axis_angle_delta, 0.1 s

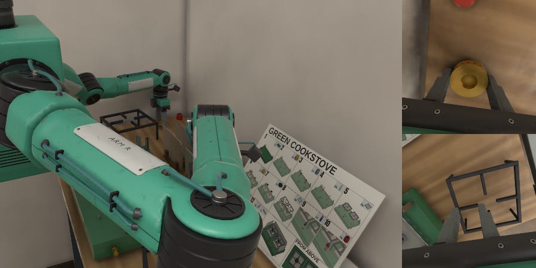R 391 -313 212, 0 0 -100, -35 -94 1, 30. L 671 602 19, 0 0 -100, 0 -100 0, 55. Base. Camera 32 -901 717, 45 79 -42, 87 -48 3

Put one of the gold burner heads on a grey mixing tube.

right position: 0.0 0.0 0.0
left position: -0.1 0.1 1.0; gripper: 4.5
base: 0.0 0.0 0.0
